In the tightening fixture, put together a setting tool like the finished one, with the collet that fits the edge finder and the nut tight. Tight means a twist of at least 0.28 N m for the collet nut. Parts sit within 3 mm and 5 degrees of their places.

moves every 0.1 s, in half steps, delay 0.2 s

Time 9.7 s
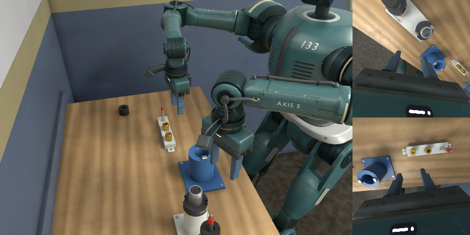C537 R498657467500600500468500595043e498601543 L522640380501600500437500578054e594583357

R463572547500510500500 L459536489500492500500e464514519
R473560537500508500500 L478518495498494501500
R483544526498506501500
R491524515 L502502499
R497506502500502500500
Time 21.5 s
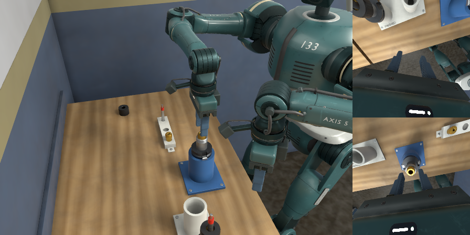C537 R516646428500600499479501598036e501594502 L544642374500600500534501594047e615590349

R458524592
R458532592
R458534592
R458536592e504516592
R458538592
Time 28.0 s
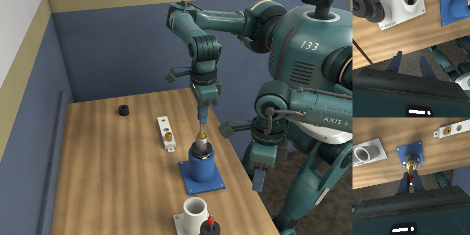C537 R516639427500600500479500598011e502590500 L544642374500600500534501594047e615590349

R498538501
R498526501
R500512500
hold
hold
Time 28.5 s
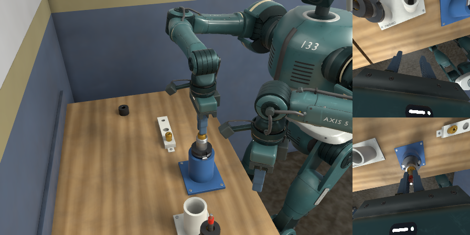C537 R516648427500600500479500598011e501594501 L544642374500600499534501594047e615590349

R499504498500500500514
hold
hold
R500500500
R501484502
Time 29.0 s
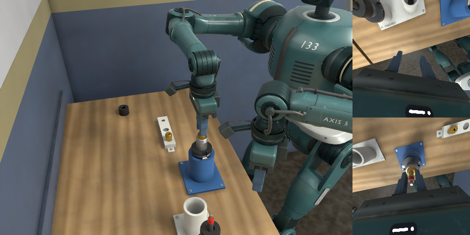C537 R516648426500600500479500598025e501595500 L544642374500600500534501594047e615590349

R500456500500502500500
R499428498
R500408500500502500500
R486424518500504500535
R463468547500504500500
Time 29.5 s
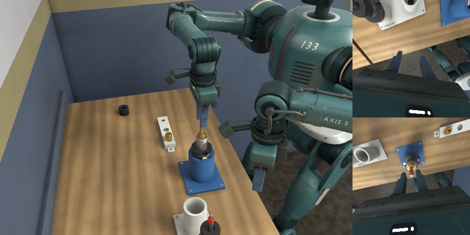C537 R516637426500600500480500598025e502590500 L544642374500600500534501594047e615590349

R443508570502504499500
R437530578502504499500e478518579
R438540577500504500500e482520581
R439544574500504500500e487524577
R439544574
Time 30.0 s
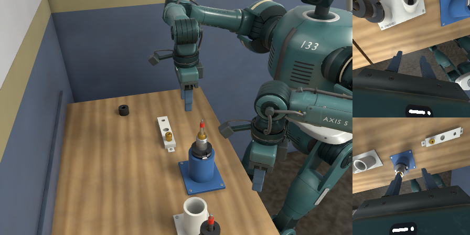C537 R504634442500600500484500599058e499588514 L544642374500600500534501594047e615590349

R440544576500504500500
R440544576
R440546573501504502500
R440546573501504502500
R440546573500504500500
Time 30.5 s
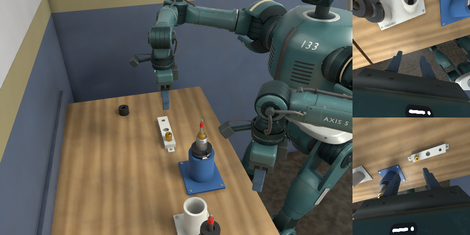C537 R487646462500600500487500599060e497596535 L544642374500600500534501594047e615590349

R439546574500504500500
R442548574502504499500
R440548573501504502500e514514543
R442548572501504502500
R440548573500504500500
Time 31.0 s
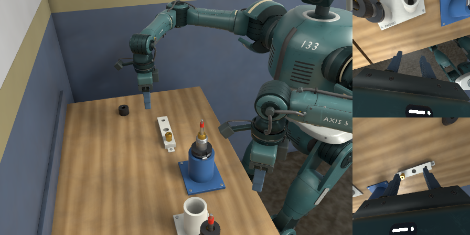C537 R471659482501600500491500600060e500603550 L544642374500600500534501594047e615590349

R440550573500504500500
R442550572
R442550572500504500500
R442550572
R443550570501504502500
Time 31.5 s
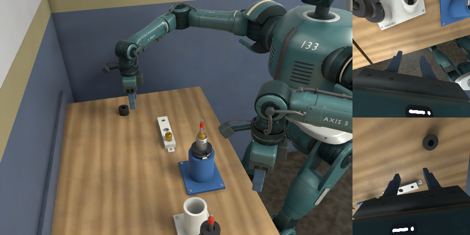C537 R454672501501600500494500600060e503608558 L544642374500600500534501594047e615590349

R452546561501504502500
R464536544
R477522526
R490510510
hold
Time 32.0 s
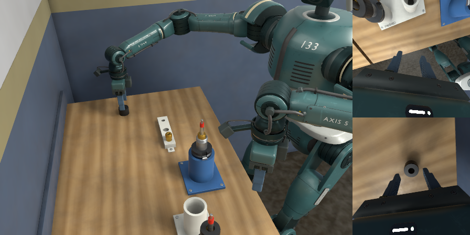C537 R441684517501600500497500600060e503613557 L544642374500600499534501594047e615590349

hold
hold
R502518496498502501496
R505538493
R503544495500500500500
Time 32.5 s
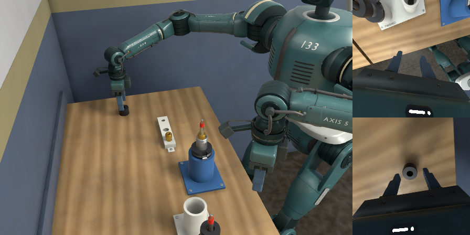C537 R441685518500600500497500600060e503614557 L544642374500600500534501594047e615590349

R500538497
R500522500
hold
hold
R500498500500500500460
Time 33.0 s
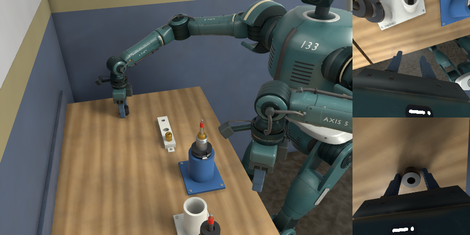C537 R441694517500600500498500600056e502618555 L544642374500600499534501594047e615590349

R500500500500500500460
R500500500500500500460
R500500500500500500460
R500500500500500500490
R500500500500500500490
R500496500500498500490
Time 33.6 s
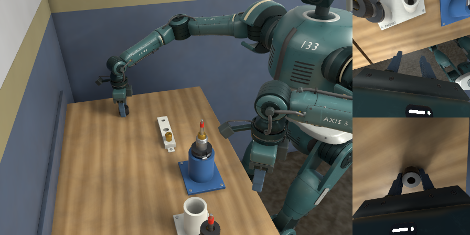C537 R441694517500600500497500600042e503618555 L544642374500600499534501594047e615590349

R502472496500492500500
R508446488500484500500
R526434469500476500500e504466515
R543434448500470500500e500466510
R552438436500468500500e498472504
R556444432502468499500
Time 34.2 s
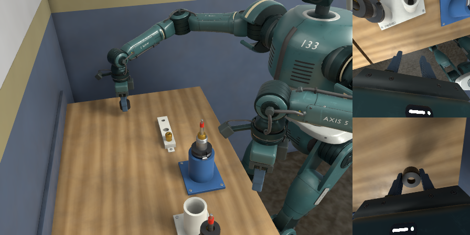C537 R445683512500600500483500599042e503613558 L544641374500600499534501594047e615590349

R557442430499468498500
R557444427499468498500
R557448427500468500500
R558450428502468499500
R558450428499468498500
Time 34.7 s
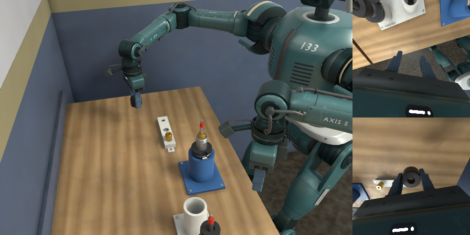C537 R461668493499600500454500589042e502607557 L544641374500600499534501594047e615591349

R558450428499468498500
R558452428500468500500
R560452427500468500500e487470449
R560454427500468500500
R560454427500468500500
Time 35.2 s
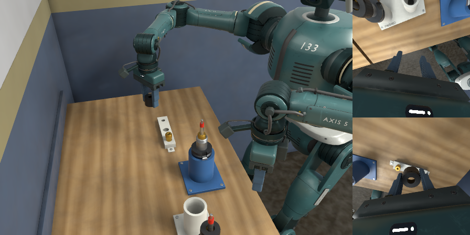C537 R477655474500600500430500571042e499602547 L544642374500600499534501594047e615591349

R558456426500468500500
R558456426499468498500
R560458424499468498500
R561460426500468500500
R563462425500468500500
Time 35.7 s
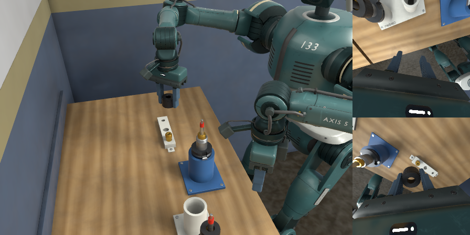C537 R493642454500600500412500547042e497595531 L544642374500600499534501594047e615590349

R562466423500470500500
R562470423500470500500e518478419
R561480426500470500500e522480424
R546498443499476498500
R530512464499482498500
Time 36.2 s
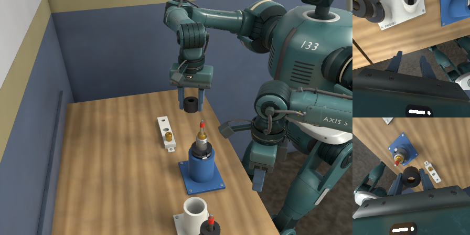C537 R510633433500600501402500519042e500590509 L544641374500600499534501594047e615590349

R512512483
hold
hold
hold
hold
R503518500
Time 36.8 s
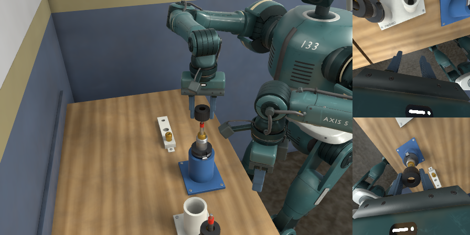C537 R516635426500600500400500508042e503590500 L544642374500600499534501594047e615590349

R504538502
R501550502
R500552500
R500550500
R500544500
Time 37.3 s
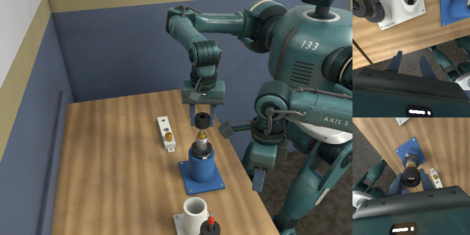C537 R516643427500600500400500508042e502593500 L544642374500600500534501594047e615590349

R500534500
R500526500
R500522500
R500520500
R500512500
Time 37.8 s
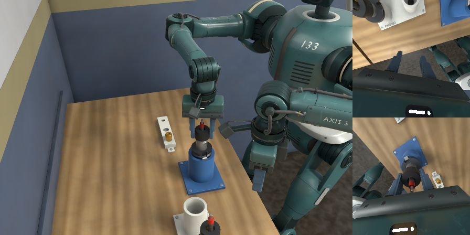C537 R516653426500600500400500508042e501599500 L544642374500600500534501594047e615590349

R500506500500500500500
hold
hold
R500506500500544500500
R500506500500588500500
R500506500500606500500
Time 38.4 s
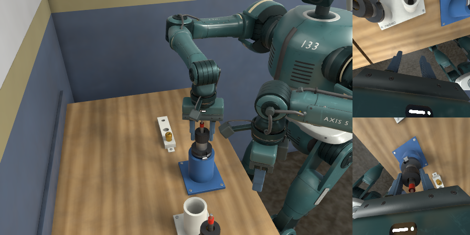C537 R516655426500600500401500512042e501600500 L544642374500600499534501594047e615590349

R500506500500608500500e502490499
R500506500500608500500
R500506500501608502500
R500506500501608502500
R500506500501608502500
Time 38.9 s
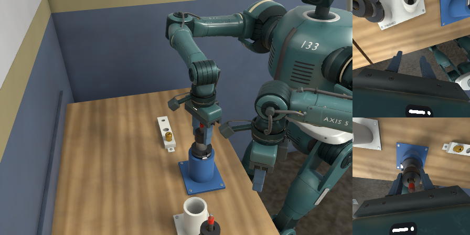C537 R516655426500600500454500589042e501598500 L544642374500600499534501594047e615590349

R500506500501608502500
R500506500501608502500
R500506500501608502500
R500506500501608502500e503486498
R500506500501608502500
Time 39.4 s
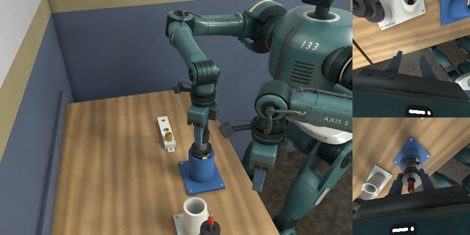C537 R516655427500600500550500586042e501597500 L544642374500600499534501594047e615590349

R500506500501608502500
R500506500501608502500
R500506500501608502500
R500506500501608502500
R499506498501608502500
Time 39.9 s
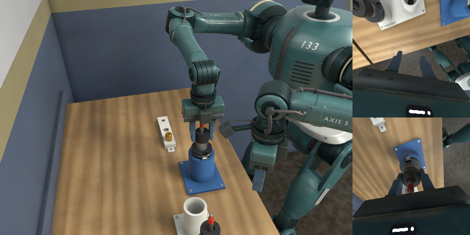C537 R516655427500600499600500504042e502594501 L544642374500600499534501594047e615590349

R499506498501608502500
R499506498501608502500e505486496
R499506498501608502500 L499500498502500499500
R499506498500608500500
R499506498500608500500
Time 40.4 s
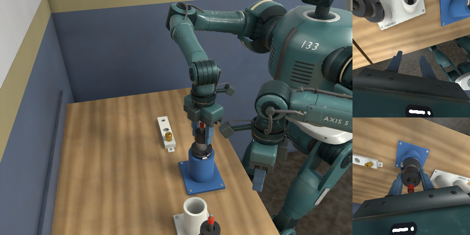C537 R517655427500600499557500418042e502591500 L544641374500600500534501594047e615590349

R499506498500608500500e507484492
R499506498500608500500
R500506500500608500500
R500506500500608500500
R500506500500602500510
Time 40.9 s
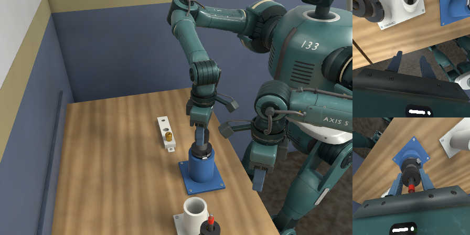C537 R517655427500600500462499407042e504586500 L544641374500600500534500594047e615590349

R500506500500564500500
R499504498500524500500
R500500500 L500500500
hold
hold
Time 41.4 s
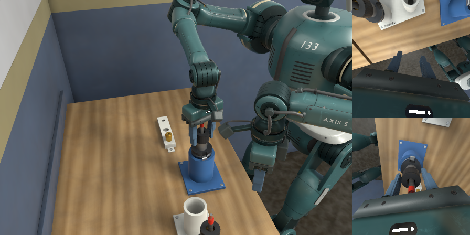C537 R516656426500600500417500444052e505584499 L544641374500600500534500594047e615590349

hold
R500500500500452500500
R500500500500404500500
R500502500500386500500
R498500501500386500500e496512501
R500500500502386499500
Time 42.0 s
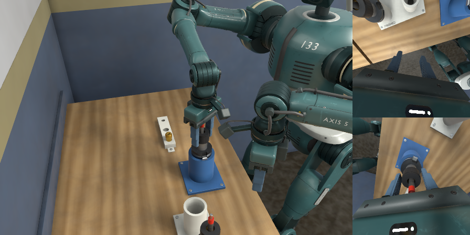C537 R517656426500600500441500419052e504586499 L544642374500600500534500594047e615590349

R500500500502386499500
R500500500500384500500
R500500500500386500500
R500500500500386500500
R500500500500386500500
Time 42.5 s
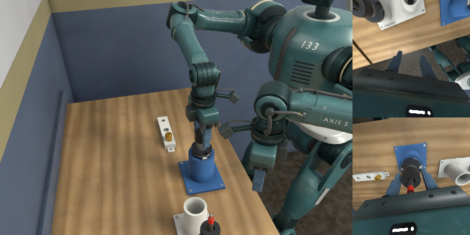C537 R516656426500600500543500410052e503590500 L544642374500600500534500594047e615590349

R500502500500384500500
R500500500500384500500
R500500500502386499500
R500500500502386499500e498508501
R500500500500386500500
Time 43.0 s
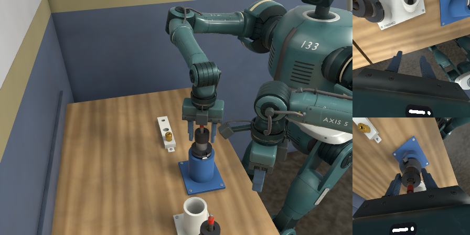C537 R516656427499600500600501496052e502594500 L544642374500600500534500594047e615590349

R500500500500386500500
R500502500502386499500
R500502500502384499500
R500500500500384500500
R500500500500386500500
